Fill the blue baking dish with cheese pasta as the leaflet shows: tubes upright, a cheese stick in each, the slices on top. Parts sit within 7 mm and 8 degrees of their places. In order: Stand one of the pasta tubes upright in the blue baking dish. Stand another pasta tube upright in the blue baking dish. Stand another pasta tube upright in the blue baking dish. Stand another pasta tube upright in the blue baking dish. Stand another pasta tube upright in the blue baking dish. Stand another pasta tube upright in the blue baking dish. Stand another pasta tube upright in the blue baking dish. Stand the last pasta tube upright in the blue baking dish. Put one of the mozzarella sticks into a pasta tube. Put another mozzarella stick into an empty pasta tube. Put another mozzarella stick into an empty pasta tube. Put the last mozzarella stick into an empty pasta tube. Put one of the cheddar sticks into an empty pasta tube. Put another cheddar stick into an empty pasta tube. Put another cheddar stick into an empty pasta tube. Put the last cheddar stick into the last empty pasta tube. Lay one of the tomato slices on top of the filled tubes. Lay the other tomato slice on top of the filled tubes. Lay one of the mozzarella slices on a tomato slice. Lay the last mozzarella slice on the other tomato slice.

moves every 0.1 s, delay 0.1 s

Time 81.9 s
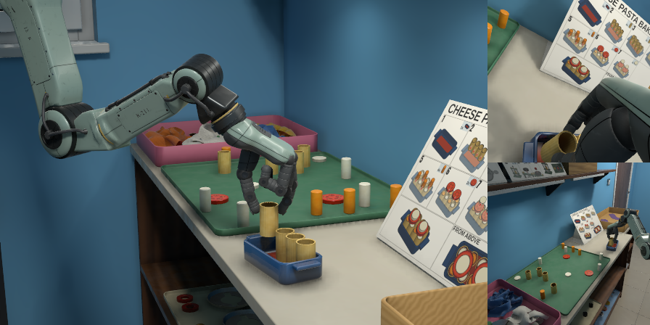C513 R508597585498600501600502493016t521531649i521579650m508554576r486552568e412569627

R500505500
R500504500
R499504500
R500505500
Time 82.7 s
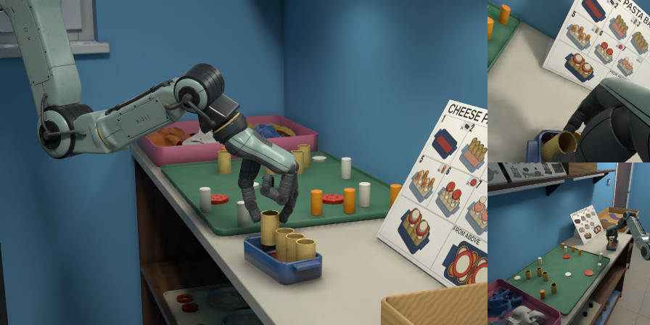C513 R509601585498600501600502493016t521531649i521579650m508554576r486552568e411570627

R502503502
R503503501
R503503501
R503503502
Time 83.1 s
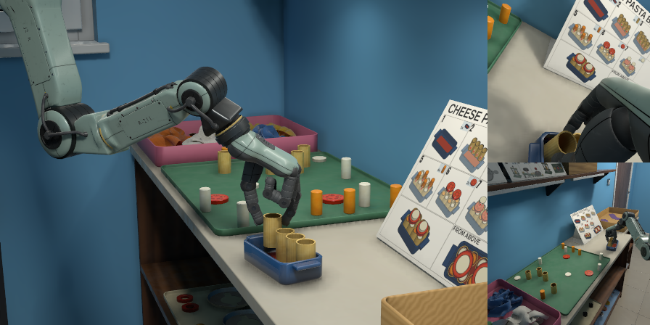C513 R510603586498600501600502493016t521531649i521579650m508554576r486552568e412570628

R502504502t500510498
R500504501
R500504501
R501504501
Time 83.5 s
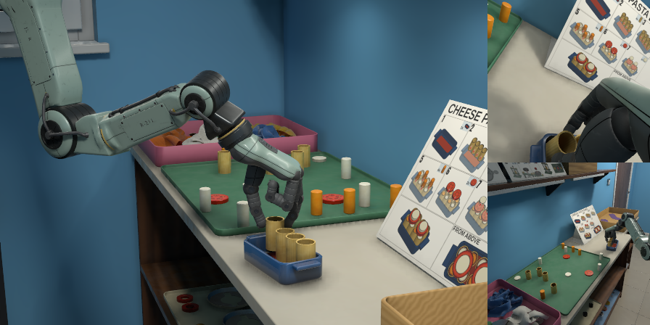C513 R511604587498600501600502493016t521531649i521579650m508554576r486552568e412570628

R501505501
R500504500
R500502500
R500501500
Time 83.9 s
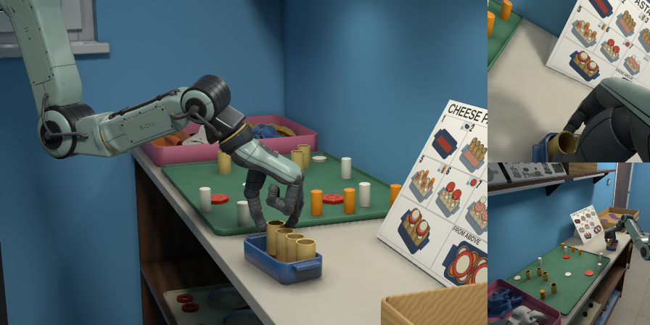C513 R512606587498600501600502493016t520531649i521579650m508554576r486552568e411570628

R500501500
R500501500
R500501500
hold
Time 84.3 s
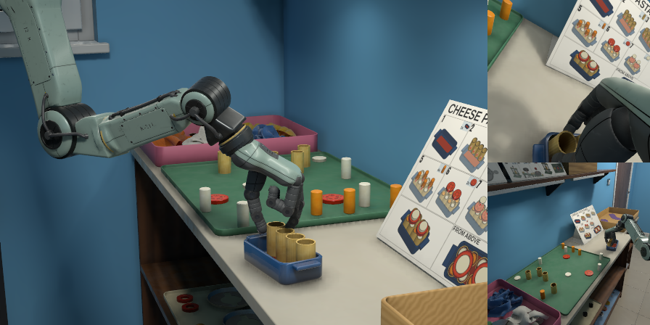C513 R512607587498600501600502493016t520531649i521579650m508554576r486552568e411570628

R500501500
hold
R500501500
R500502500
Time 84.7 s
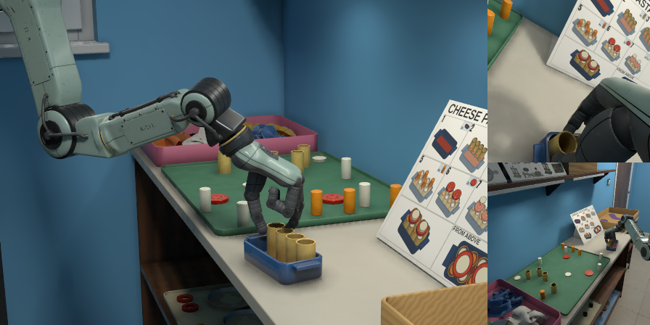C513 R512607587498600501600502493016t520531649i521579650m508554576r486552568e411570628

R500500500
hold
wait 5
Rt500505499i500496499
Rt500499500i500501500
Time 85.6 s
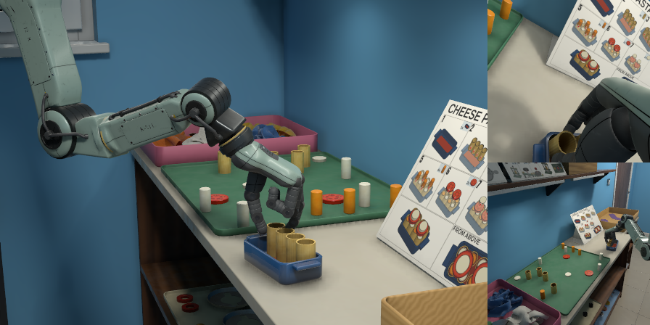C513 R512607587498600501600502493016t520531649i521579650m508554576r486552568e411570628

hold
Rt500499500
Rt500499500i500501500
Rt500499500
Rt500495500i499506500m500500501r500499501
Rt500493500i499508500m500499506r500498505
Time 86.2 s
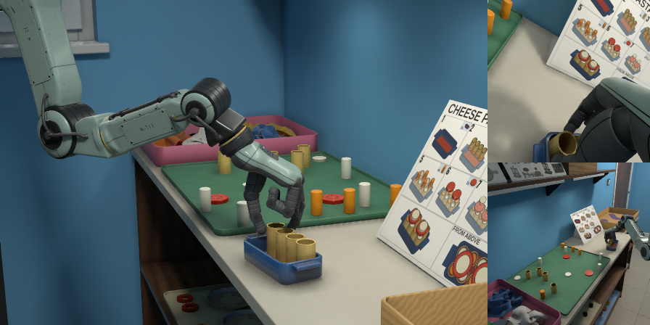C513 R512607587498600501600502493020t520529649i521581650m508554576r486552568e411570628

Rt499495500m500500507r501497508
Rt499498500m500500507r501497508
Rm500500507r500499506
Rt500501500m500499506r500500504
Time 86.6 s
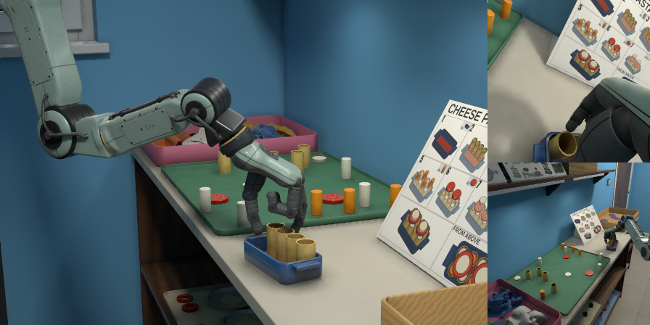C513 R512607587498600501600502493029t520523649i520589650m508554584r487548576e411570628

hold
hold
R500494500m499500501
R500488500
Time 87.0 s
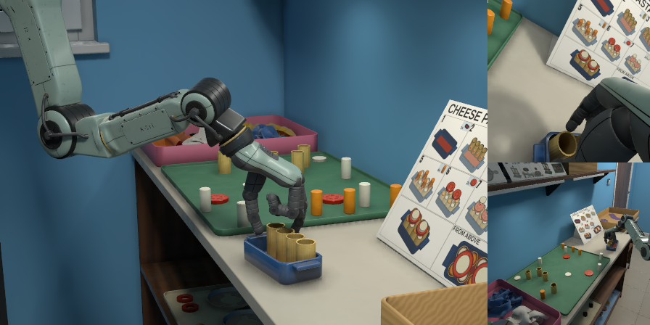C513 R512607587498600501600502493028t520524649i520589650m508553589r487549579e411570628

R499482501m500500501
R499478503
R500479512500499500500
R502485522500498500500
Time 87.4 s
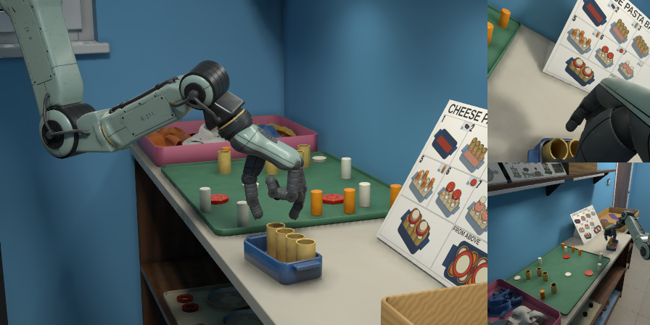C513 R511599588498600501600502493028t520524649i520589650m508553590r487549579e412570628

R502493532500497501500
R502498540500497501500
R503500543500497500500
R504499544501497499500
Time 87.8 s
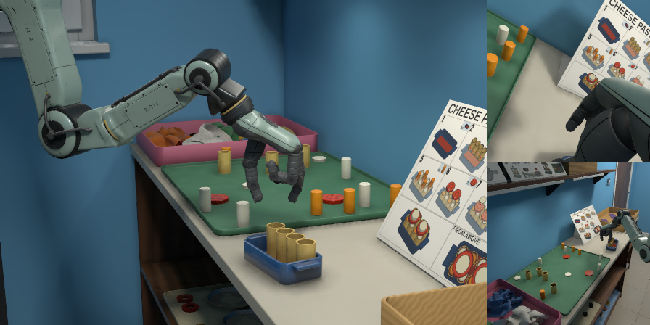C513 R512596603497600500600503497028t520524649i520589650m508553590r487549579e411570632

R504499543501497500500
R503498543500496500500
R502499542500496500500
R501501543501497500500
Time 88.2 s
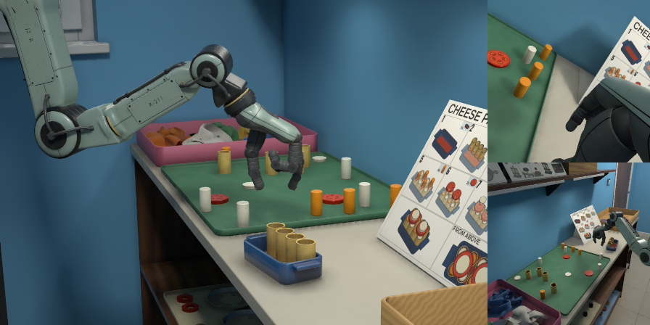C513 R513595623498600500600502502028t520524649i520589650m508553590r487549579e408571637

R501501544501497499500
R501500544501497499500
R501500544501497500500
R501500543500496500500
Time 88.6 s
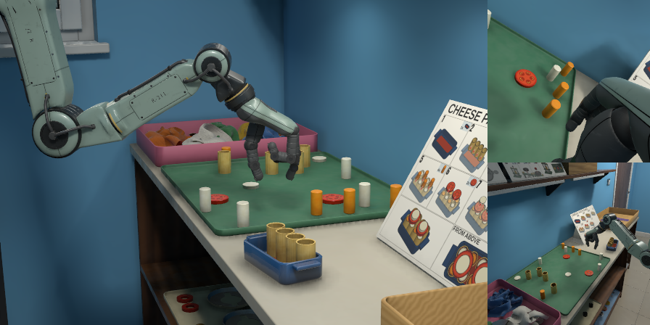C513 R513595642498600500600502506028t520524649i520589650m508553590r487549579e405572641

R502501542500496500500
R502501542501497500500
R502500542501497500500
R501499541501497499500
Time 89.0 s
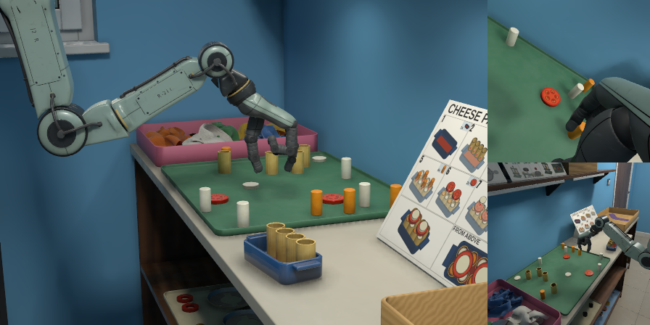C513 R513596662498600500599502512028t520524649i520589650m508553590r487549579e406572643

R501499541501496499500
R502499541500496500500
R502500542500497500500
R501501543501497500500
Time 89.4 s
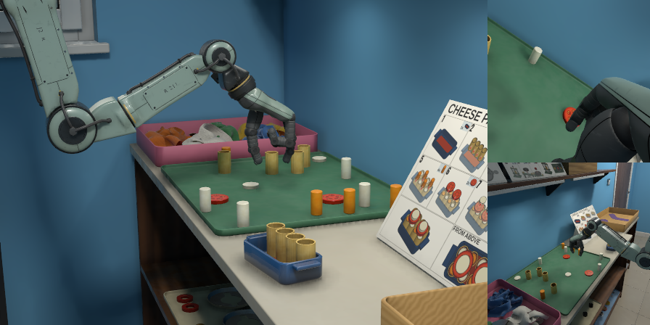C513 R514595680499600499599501517028t520524649i520589650m508553590r487549579e408571647

R502500543501497500500
R503499543501497500500
R503499542501496500500
R503499543500496499500
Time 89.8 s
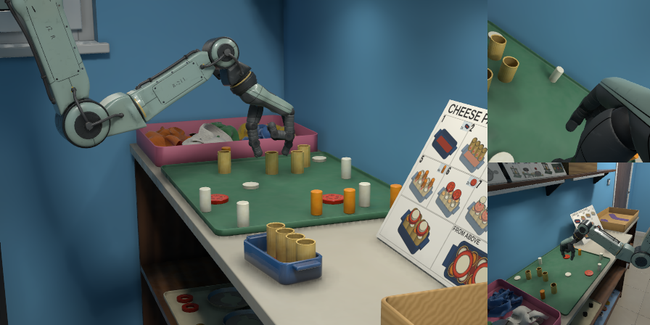C513 R514596700498600500598502521028t520524649i520589650m508553590r487549579e413570653

R504499544500497499500
R503499544501497500500
R503500543501497500500
R502501542501497500500
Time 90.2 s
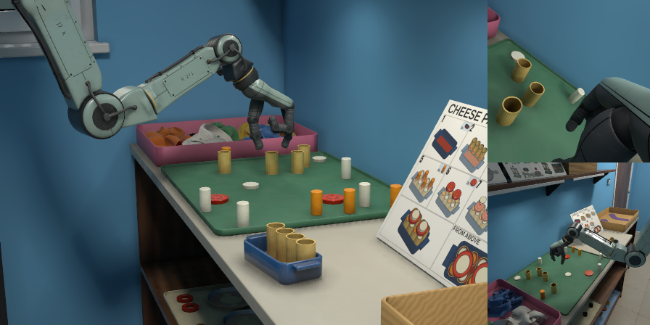C513 R515595719499600499597501526028t520524649i520589650m508553590r487549579e419567661

R501500538501497499500
R500499534500497499500
R500500530500497500500
R501500526501498500500
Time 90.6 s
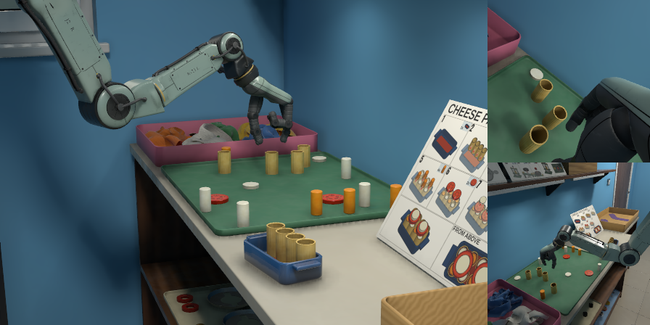C513 R515595736499600499595501530028t520524649i520589650m508553590r487549579e424563669

R501503518
R500507510501499499500
R499508505
R499507501
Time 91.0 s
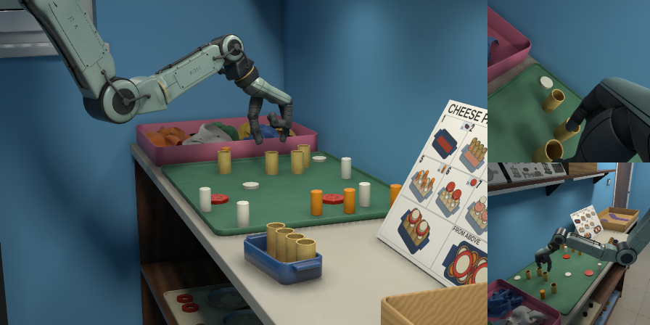C513 R515598743499600500595501532028t520524649i520589650m508553590r487549579e425561673

R500504500500500500500
hold
hold
R500500499
hold
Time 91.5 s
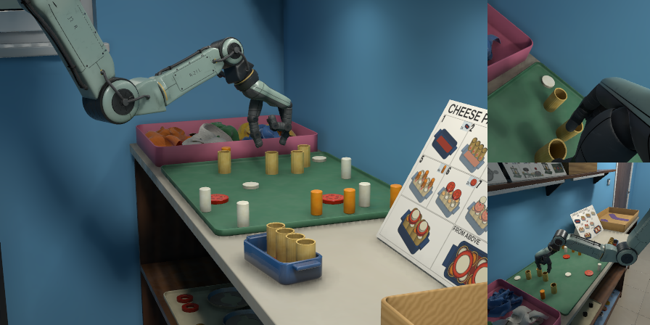C513 R515599743500600500595500532028t520524649i520589650m508553590r487549579e425562673

hold
R500505500
R500509500
R500511500
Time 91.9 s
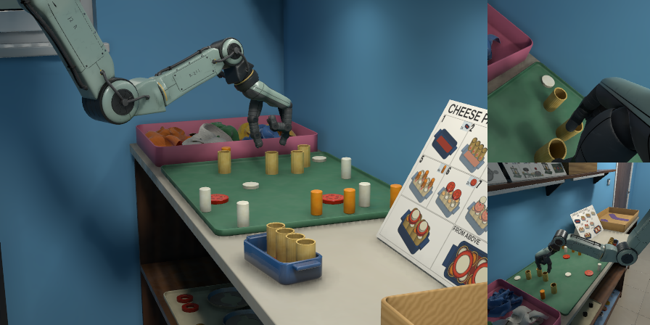C513 R515600743500600500595500532028t520524649i520589650m508553590r487549579e425562673

R501512500
R501512499
R501510499
R500509499
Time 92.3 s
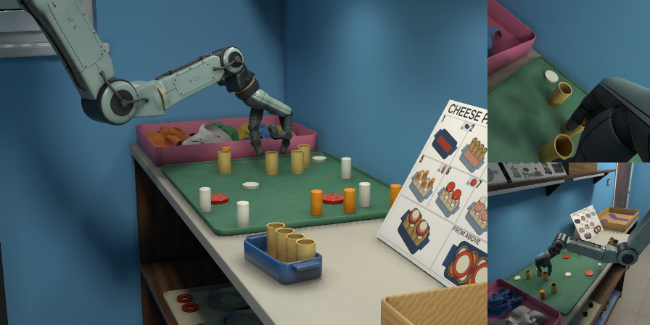C513 R516605743500600500595501532028t520524649i520589650m508553590r487549579e425562673

R500506500
hold
hold
hold
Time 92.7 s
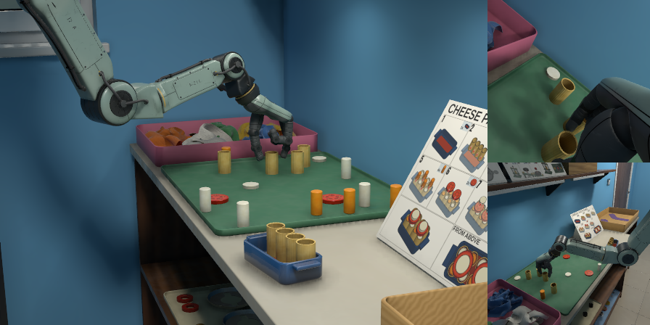C513 R516608743500600500595500532028t520524649i520589650m508553590r487549579e424562672

Rt500504500i500495500
Rt500505500i500494500
Rt500505500i500494500
Rt499504500i500493500
Rt500504500i501493500
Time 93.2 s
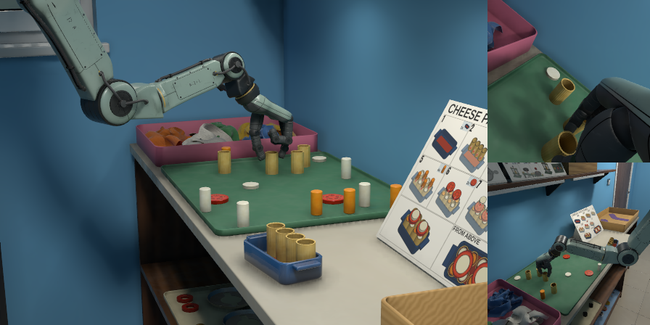C513 R516608743500600500595500532020t520529649i520583651m508553590r487549579e424562672

Rt500504500i501493500
Rt500502499i500496499
Rt501506499i501493498m500500498r500500499
Rt501510498i501490497m500499496r500500496
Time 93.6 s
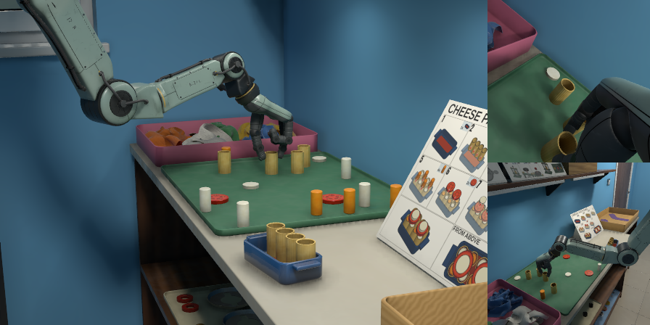C513 R516608743500600500595500532017t519529649i520579651m508553590r487549579e424562672

Rt501511497
Rt501512497i501489497m500500496r500500496
Rm500500496r500500497
Rm500500496r500500497
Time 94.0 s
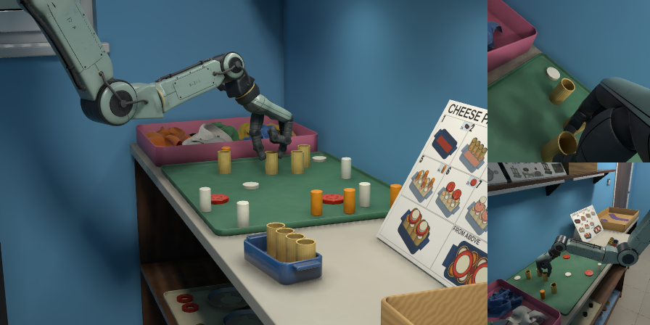C513 R516608743500600500595500532015t519531648i520578650m508552585r487549575e424562672

Rm500500496r500501497
hold
R500497500t502511498m500500496r500501497
R499492500
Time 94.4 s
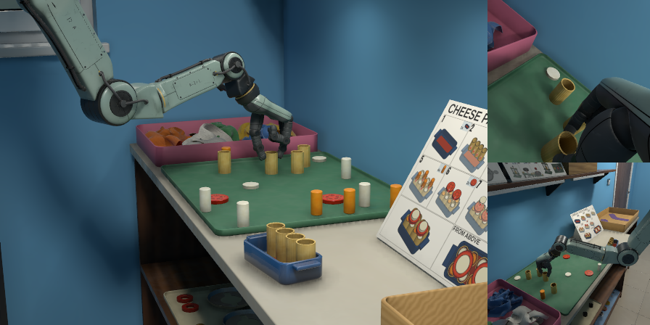C513 R516608743500600500595500532015t519531648i520578650m508552580r487550571e424562672

R500485500m500501497r500501497
R501478500
R500473498
R500469495
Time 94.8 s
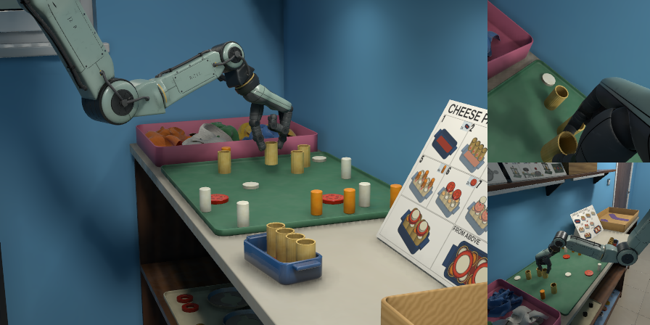C513 R516600743500600500595500532016t520530648i520578650m508553577r487551568e425562673

R499471488500502501500
R498478479500505501500
R497488469499507500500
R496496460499508500500
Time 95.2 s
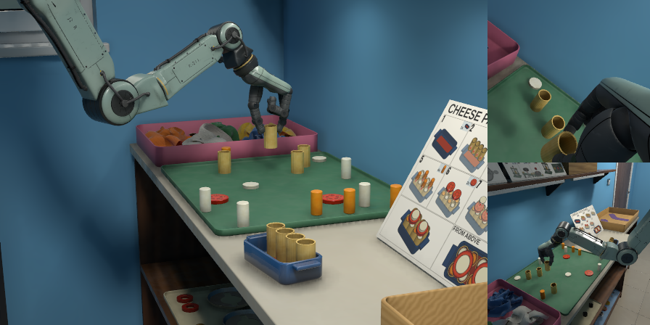C513 R515589736500600500596500528016t520530648i520578650m508553577r487551568e425562672

R495500456500509501500
R496500455500509501500
R496499456499509500500
R496500456499509500500
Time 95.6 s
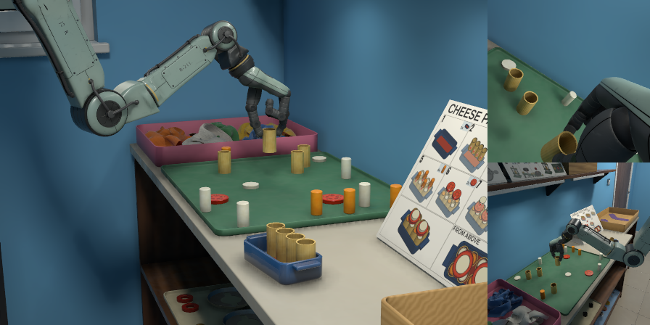C513 R514588716500600501599500514016t520530648i520578650m508553577r487551568e420566663

R496500456499509500500
R496500457499509500500
R496501457499509501500
R496501457499509501500
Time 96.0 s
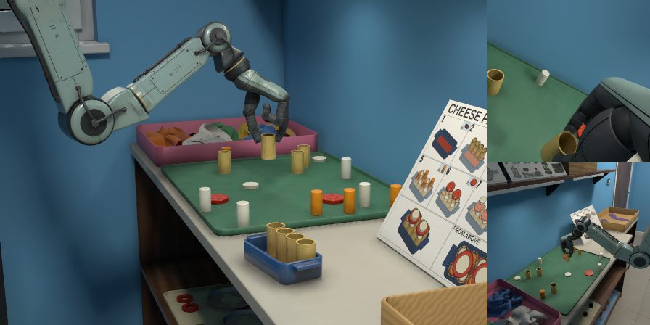C513 R512588697500600500600500501016t520530648i520578650m508553577r487551568e414569656

R496501456500509500500
R496502456500509500500
R496501456499509500500
R496501457499509500500
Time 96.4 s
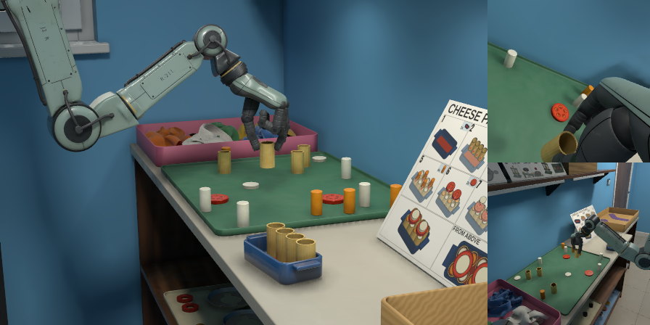C513 R511588677499600501599501487016t520530648i520578650m508553577r487551568e409571650

R496501457499508500500
R497500456499508500500
R497500455499509500500
R496500455499509500500
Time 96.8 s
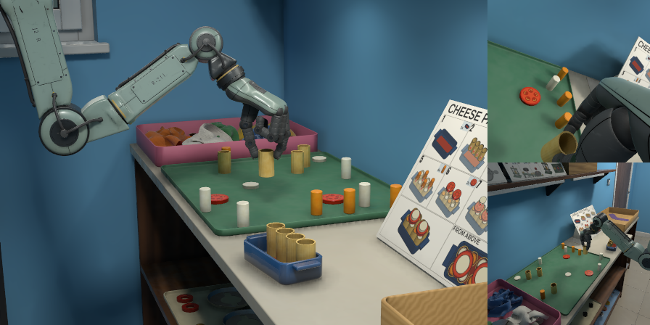C513 R510589657500600501597501474016t520530648i520578650m508553577r487551568e405572645

R496500456499509500500
R496500457499509500500
R496500458499509500500
R496499458499509500500
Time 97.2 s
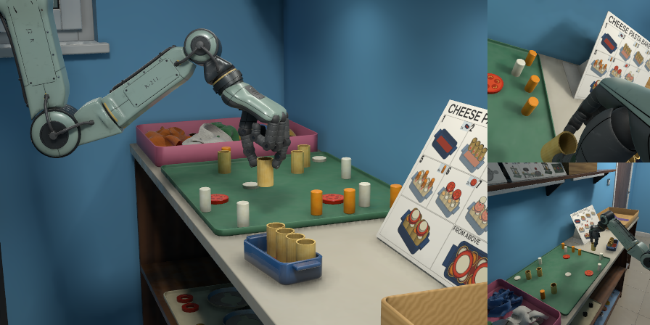C513 R508589637500600501592500461016t520530648i520578650m508553577r487551568e403572643

R496499457499509500500
R497499456499509500500
R497500456499509501500
R497500457499509501500
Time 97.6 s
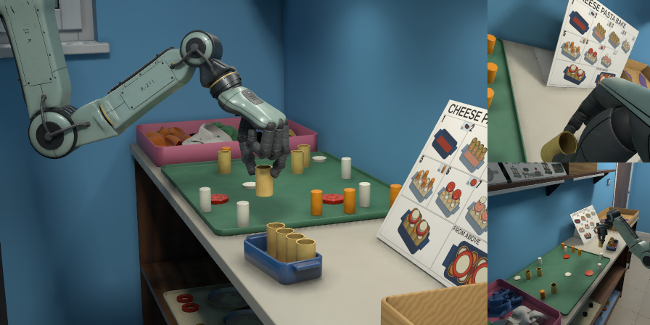C513 R507588618500600501586501449016t520531648i520578650m508553577r487551568e403572640

R496500457499509500500
R495500457499509500500
R494500460499509500500
R496500463499508500500
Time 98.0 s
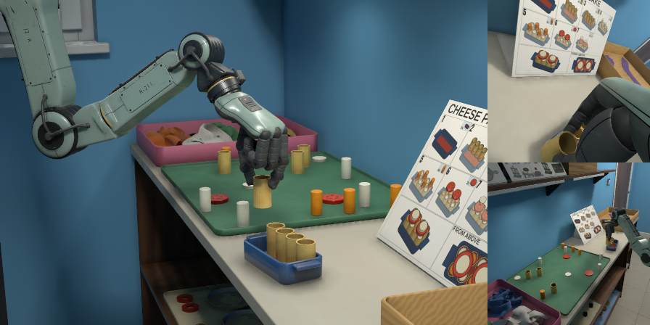C513 R506588598499600501578501437016t520531648i520578650m508553577r487551568e406572637

R497500467499507500500
R498500471499506500500
R499501476499505500500
R499502483499503500500
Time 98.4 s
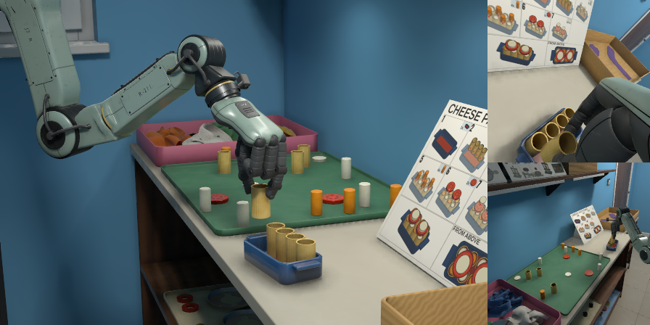C513 R505589584500600501571501430016t520531648i520578650m508553577r487551568e409571633

R499505490499502500500
R499507496
R499507500
hold
